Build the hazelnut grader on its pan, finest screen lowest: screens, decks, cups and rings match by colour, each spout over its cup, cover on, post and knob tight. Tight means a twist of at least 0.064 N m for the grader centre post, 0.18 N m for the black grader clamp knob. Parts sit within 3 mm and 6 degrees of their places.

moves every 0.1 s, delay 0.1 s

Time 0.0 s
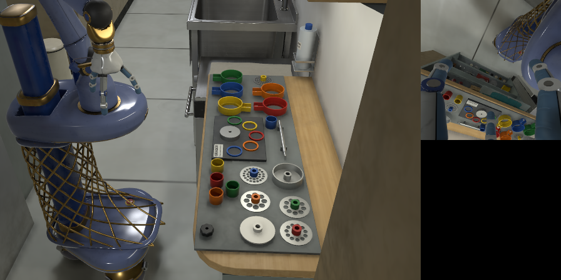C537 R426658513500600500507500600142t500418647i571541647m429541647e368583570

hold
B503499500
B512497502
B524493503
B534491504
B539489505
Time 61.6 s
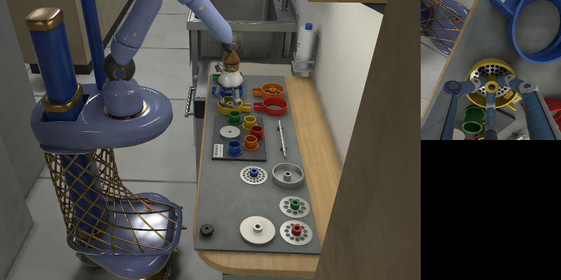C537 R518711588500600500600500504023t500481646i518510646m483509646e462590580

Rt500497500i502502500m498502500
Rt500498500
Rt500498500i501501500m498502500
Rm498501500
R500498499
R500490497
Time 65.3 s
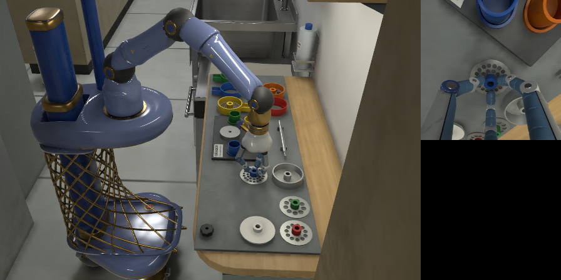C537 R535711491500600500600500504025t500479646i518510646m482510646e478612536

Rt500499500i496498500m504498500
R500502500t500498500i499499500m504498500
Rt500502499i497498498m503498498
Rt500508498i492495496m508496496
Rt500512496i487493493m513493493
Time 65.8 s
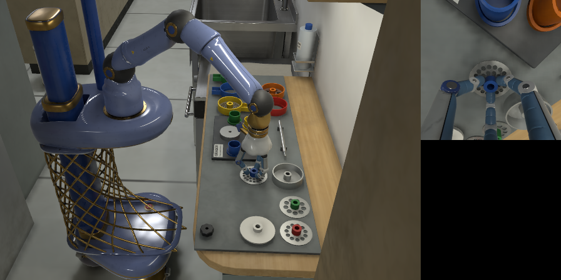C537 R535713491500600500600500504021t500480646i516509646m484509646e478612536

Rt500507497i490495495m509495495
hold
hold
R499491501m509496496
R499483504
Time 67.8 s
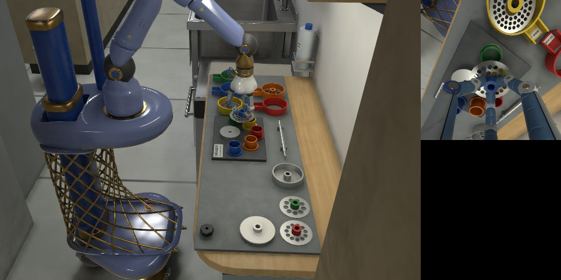C537 R528698561500600499600500504020t500482646i516509646m485509646e461589569

R495499556
R495499556i489494495m510496496
R495500555
R495499555m509497496
R495499554
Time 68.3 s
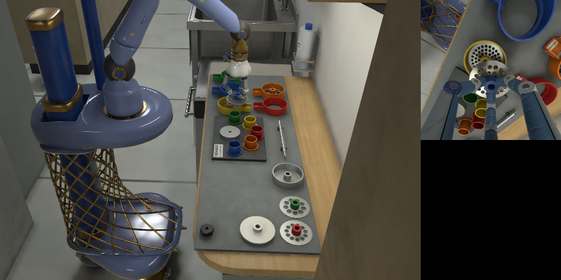C537 R525698590500600499600500504020t500482646i516509646m485509646e459588579

R494501553
R494503550
R495505545
R495507537
R496510526
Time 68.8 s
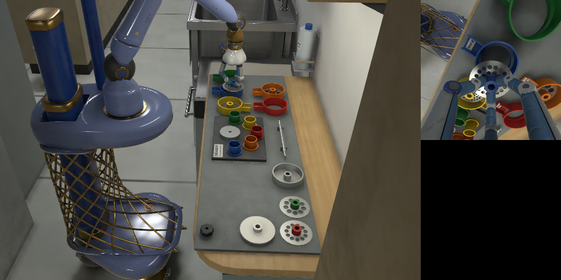C537 R522700614500600499600500504020t500482646i516509646m485509646e461591588

R498510516e503505512
R499507507
hold
R500500499
hold
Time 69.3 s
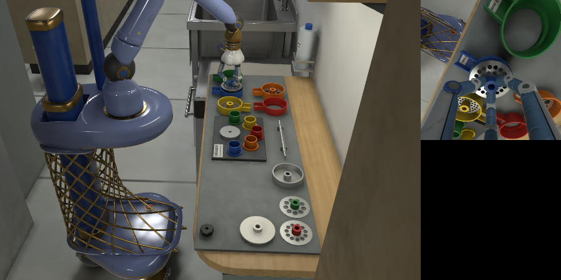C537 R522703618500600500600500504020t500482646i516509646m485509646e462592591

Ri489495494m509498496
hold
R500500500
R499502500
R499505499
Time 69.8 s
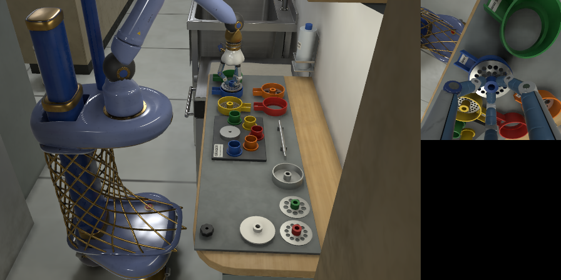C537 R522703618500600500600500504020t500482646i516510646m485509646e462592591

R499508499
R500510499
R500511500
R500510500
R499509500
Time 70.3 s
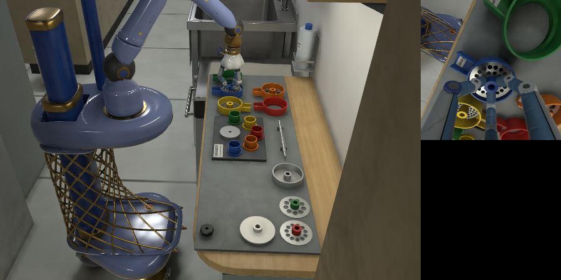C537 R521708618500600500600500504020t500482646i516510646m485509646e464594592

R499508499
R500506500
R500503500
R500501500
Rt500507497i488495495m511497496
Rt500508496i486494494m512496495
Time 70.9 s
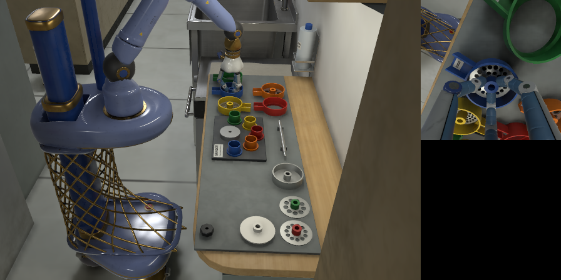C537 R521711618500600500600500504021t500481646i517510646m484509646e465595593

Rt500509496i485493493m513496494
R500501500t500504498i492496497m507498497
Rt500499500i500499500m500499500
Ri501500500m499500500
Rt500498500i501501500m498501500
Rt500498500i502501500
Rt500497500i502502500m498502500
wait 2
R500494499i502501500
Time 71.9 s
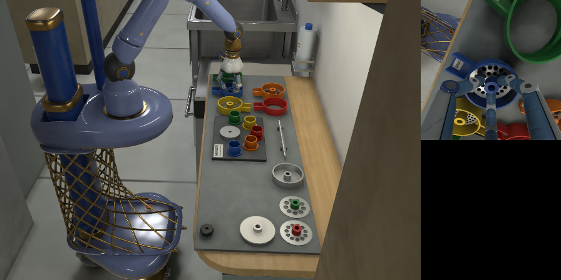C537 R521711618500600500600500504027t500478646i518511646m483511646e465595593

R501485498
R504477490m498501500
R508472479t500499500
R512474466
R515481456t500499500m499500500
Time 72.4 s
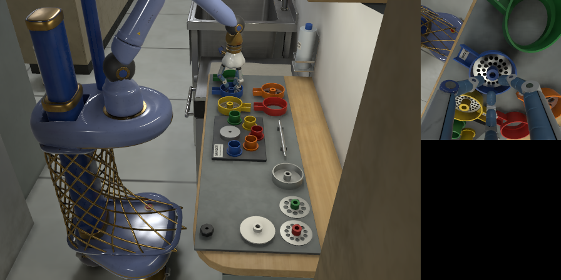C537 R523701612500600500600500504030t500477646i520512646m481512646e461591587

R517490449t500499501
R519496446
R519500446i501500500m499500500
R519501447
R519503446
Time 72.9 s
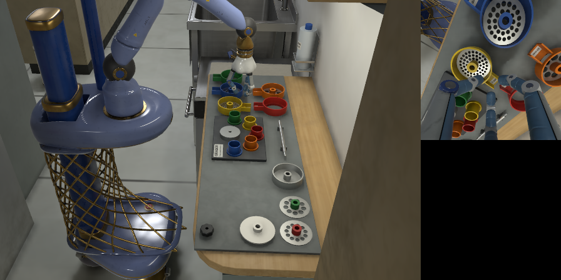C537 R533697586500600500600500504031t500476647i520512646m480512646e465592577

R520505445
R520506445
R520504446
R519503446
R519504444
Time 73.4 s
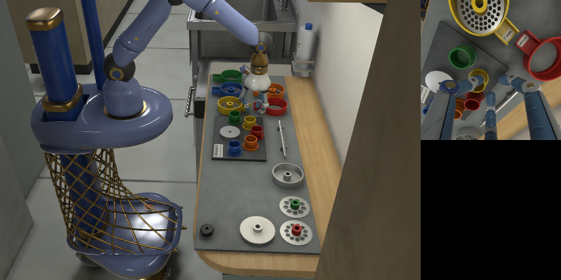C537 R543700558499600500600501504032t500476647i521512646m479512646e474598566

R519504444
R519503445
R518502447
R516503452
R514503459
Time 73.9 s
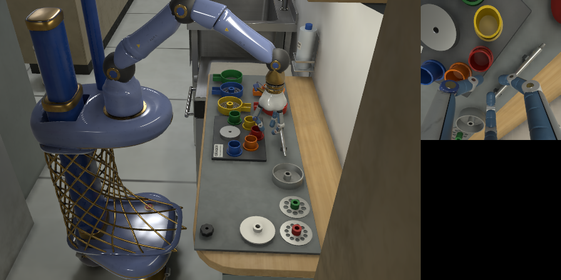C537 R553701529499600500600501504032t500476647i521512646m479512646e483609553

R511502467
R507501479
R503501490
hold
hold
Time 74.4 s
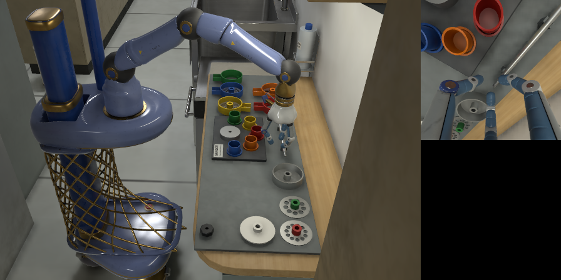C537 R557702517500600500600500504032t500476647i521512646m479512646e486615548

hold
B500498500
B500491500
B500482500
B500473500
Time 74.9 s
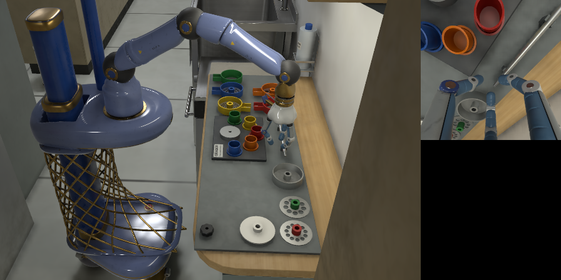C537 R556702515500600500600500504032t500476647i521512646m479512646e485614545

B500464500
B500457500
B500450500
B500446499
B500443500
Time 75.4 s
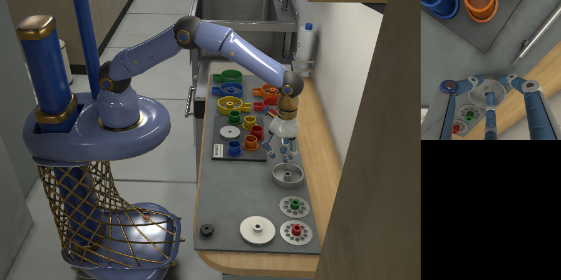C537 R556702494500600500600500504032t500476647i521512646m479512646e484614522

B500441500
B500442500
B500443499
B500448499
B500453500
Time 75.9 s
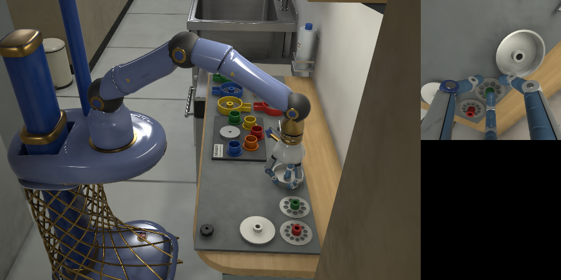C537 R554702464500600500600500503032t500476647i521512646m479512646e483614492

B500461500
B500468500
B500477500
B500486500
hold
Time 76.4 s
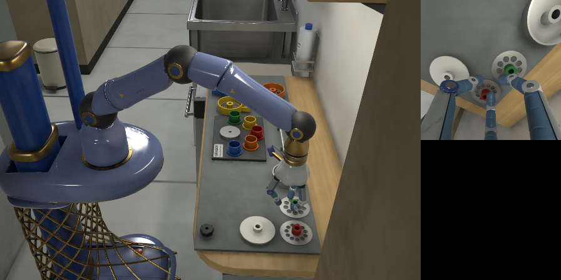C537 R554702447500600500600500503032t500476647i521512646m479512646e483614477

hold
hold
hold
R503499494
R506499489
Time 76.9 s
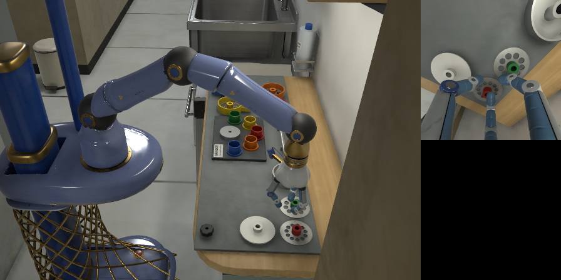C537 R554702446500600500600500503032t500476647i521512646m479512646e483615477

R507503481
R508506477
R508509477
R508511480
R506511485
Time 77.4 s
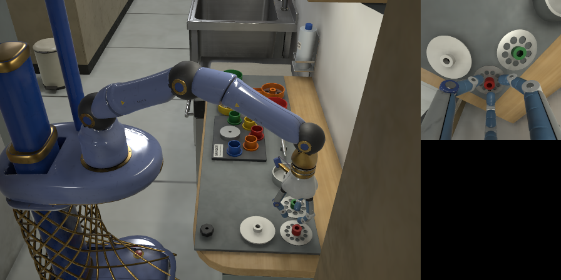C537 R558705436500600500600500503032t500476647i521512646m479512646e487625470

R503510491
R501506496
hold
hold
hold
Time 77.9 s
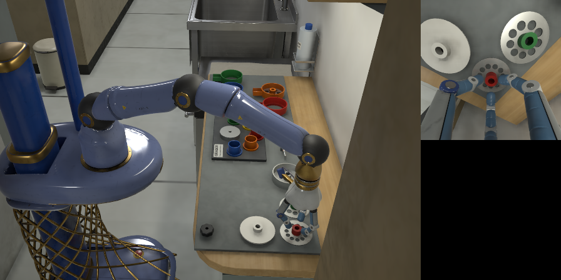C537 R559708432500600500600500503032t500476647i521512646m479512646e488629469

R501505501t500505500i496498500m503498500
R501510501
R501511501500499500500t500505500m503498500
R500508500t500505500i496498500m504498500
R500504500t500500499i496498500
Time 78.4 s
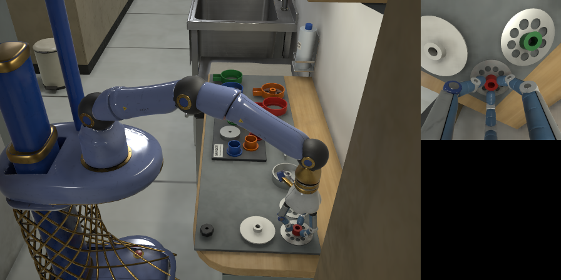C537 R559712433500600500600500504024t500481647i517510646m482510646e489630469

Ri501500500m504498500
Rt500503499i498498499m501499499
Rt500508498i493495496m507496497
Rt500510497i489494495m509495495
R500500500
hold
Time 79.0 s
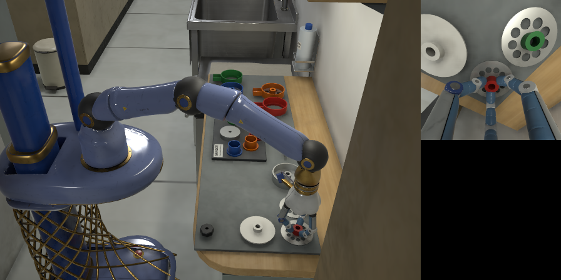C537 R559712433500600500600500504020t500483646i517510646m484509646e489630468

hold
R500492502
R500483504
R499475512
R500473522
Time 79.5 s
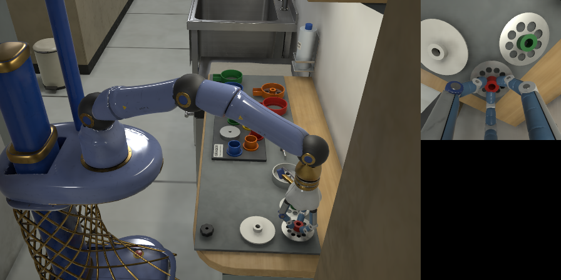C537 R559707435500600500600500504020t500483646i516510646m485509646e488627470

R501476536
R502481547
R501488553
R500494555t500509496i489493494m510495495
R500498555t500508496i490494495m509496496
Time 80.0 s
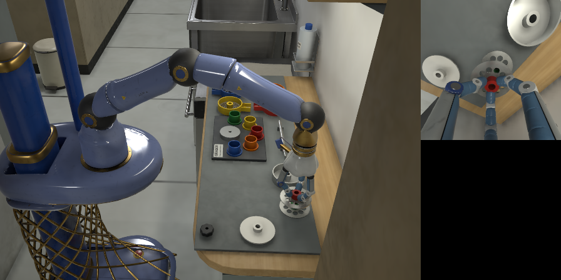C537 R560698459500600500600500504020t500484646i516510646m485509646e485615483

R501500555t500509496i489493494m510496495
R500500557t500508496i490494495m509497496
R499501558t500507497m509496496
R500500558
R501501558
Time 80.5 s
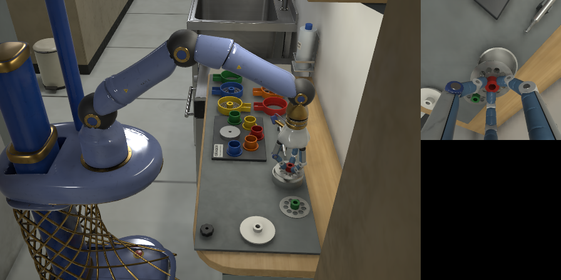C537 R560699488500600499600500504020t500484646i517510646m485509646e483610497

R501501557
R500501556
R501501555
R502500556
R503500556
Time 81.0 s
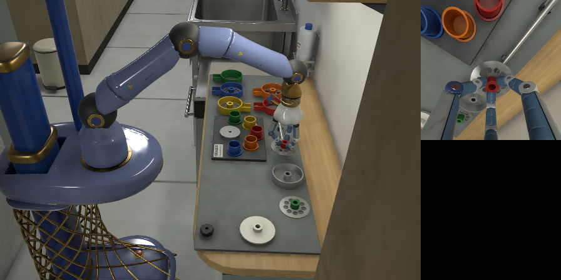C537 R560699517500600500600500504020t500484646i517510646m485509646e484611510

R504501556
R503502552
R502502547
R501501538
R500500529
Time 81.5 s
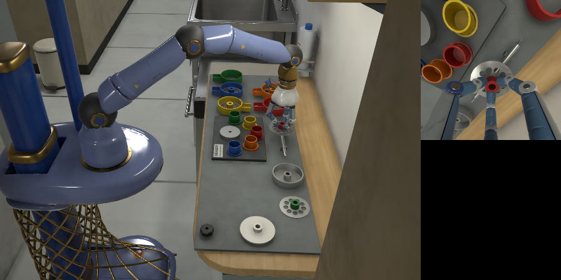C537 R562700543500600499600500504020t500484646i517510646m485509646e486619522

R500499516i489495495m509497496
hold
hold
hold
hold
